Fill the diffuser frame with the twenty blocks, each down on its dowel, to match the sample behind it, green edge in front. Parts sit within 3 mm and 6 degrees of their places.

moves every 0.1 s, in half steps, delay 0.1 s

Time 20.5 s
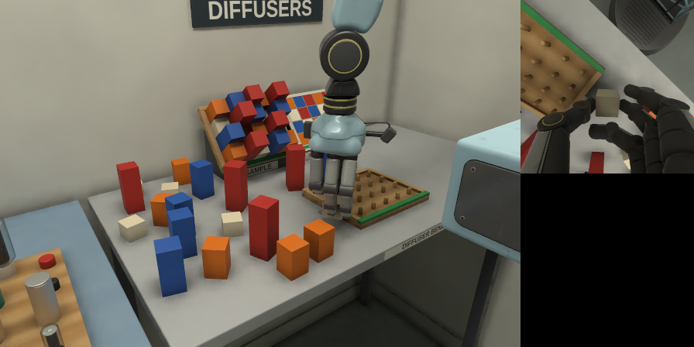C524 R534585425501600501462501408035t500470679i530536678m500529682r470483649e569405410

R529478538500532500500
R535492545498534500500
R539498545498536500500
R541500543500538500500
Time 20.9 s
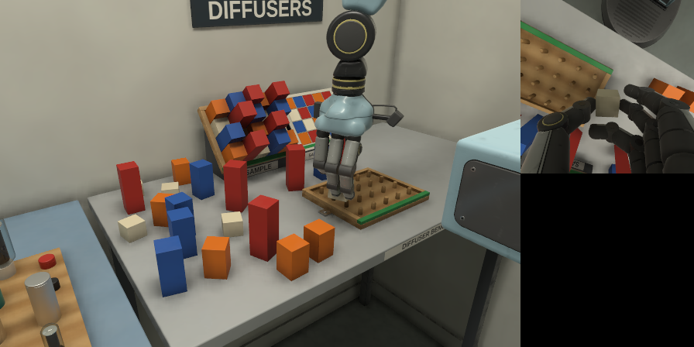C524 R540581433500600500441500419035t500470679i530536678m500529682r470483649e578404412

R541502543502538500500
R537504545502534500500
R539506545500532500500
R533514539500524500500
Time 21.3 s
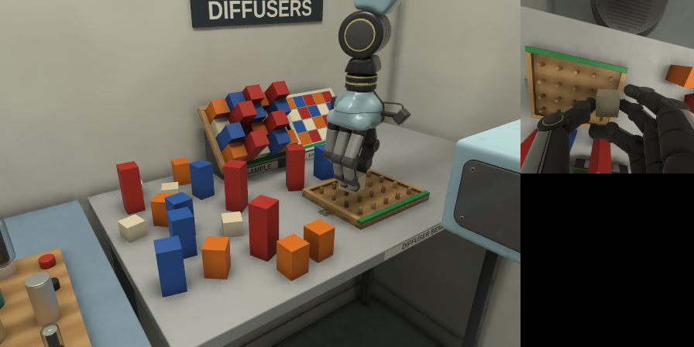C524 R549581443500600500421500439035t500470679i530536678m500529682r470483649e582405414

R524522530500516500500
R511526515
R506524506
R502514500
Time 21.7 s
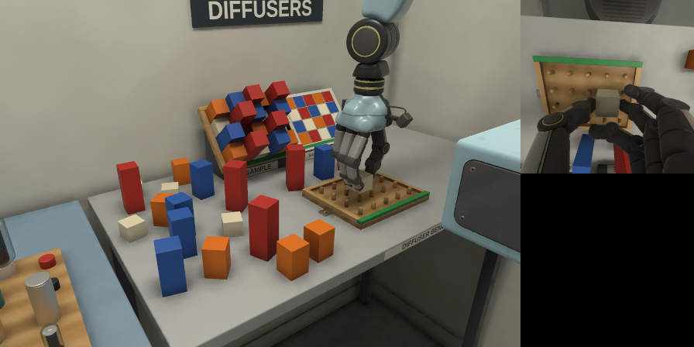C524 R552586447500600500417500445035t500470679i530536678m500529682r470483649e583409418

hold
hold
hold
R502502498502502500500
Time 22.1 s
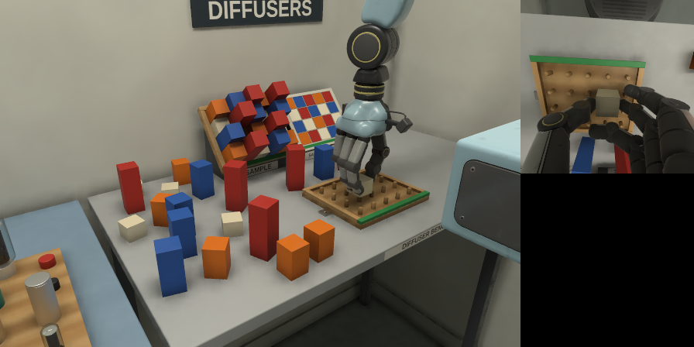C524 R552587447500600500417500445035t500470679i530536678m500529682r470483649e582409419

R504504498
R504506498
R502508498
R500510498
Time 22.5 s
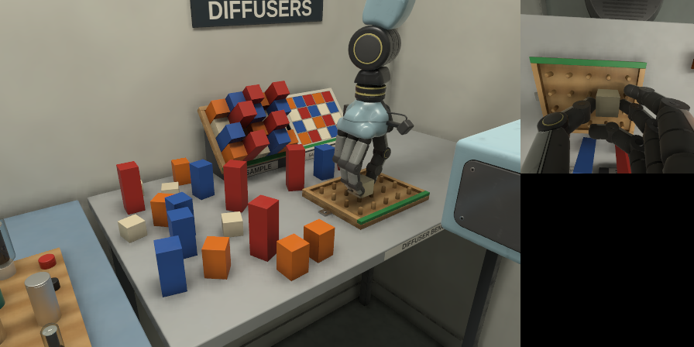C524 R553588447500600501416500446035t500470679i530536678m500529682r470483649e581410419

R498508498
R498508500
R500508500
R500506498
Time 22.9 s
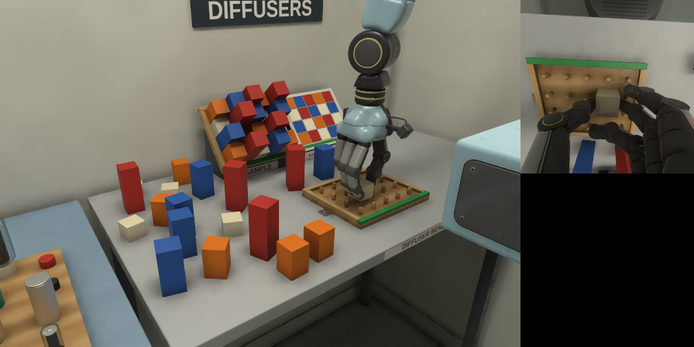C524 R553590447500600501416500446035t500470679i530536678m500529682r470483649e579411420

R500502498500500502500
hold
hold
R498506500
